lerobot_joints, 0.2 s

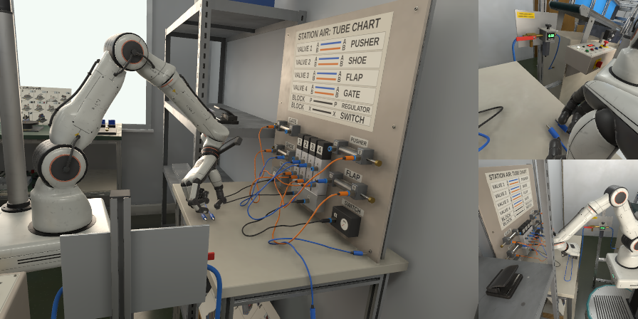R joints -11 25 109 -58 100 160, 488 -69 878, 18 -40 -90, -92 -38 -1, 16, tips 24 40 155, 24 94 157, 9 62 105, -14 57 93, -31 56 85. Torso joints 463. Base. Camera 74 -988 1311, 46 85 -24, 88 -46 8
{"j1.pos": -11.4, "j2.pos": 24.6, "j3.pos": 108.7, "j4.pos": -58.0, "j5.pos": 99.9, "j6.pos": 159.6, "grip.pos": 12, "thumb_x.pos": 24.3, "thumb_y.pos": 39.8, "thumb_z.pos": 154.8, "index_x.pos": 24.1, "index_y.pos": 93.6, "index_z.pos": 156.7, "middle_x.pos": 8.9, "middle_y.pos": 61.5, "middle_z.pos": 105.4, "ring_x.pos": -13.8, "ring_y.pos": 57.0, "ring_z.pos": 93.3, "little_x.pos": -30.6, "little_y.pos": 55.6, "little_z.pos": 84.9, "t1.pos": 463.4, "forward.pos": 0.0, "left.pos": 0.0, "turn_left.pos": 0.0}

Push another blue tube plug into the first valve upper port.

{"j1.pos": -11.3, "j2.pos": 25.1, "j3.pos": 108.6, "j4.pos": -57.5, "j5.pos": 99.6, "j6.pos": 159.8, "grip.pos": 12, "thumb_x.pos": 23.9, "thumb_y.pos": 40.2, "thumb_z.pos": 154.8, "index_x.pos": 23.9, "index_y.pos": 93.6, "index_z.pos": 156.6, "middle_x.pos": 8.8, "middle_y.pos": 61.6, "middle_z.pos": 105.5, "ring_x.pos": -13.9, "ring_y.pos": 57.5, "ring_z.pos": 92.6, "little_x.pos": -30.4, "little_y.pos": 55.9, "little_z.pos": 84.4, "t1.pos": 463.4, "forward.pos": -0.1, "left.pos": 0.1, "turn_left.pos": 0.0}
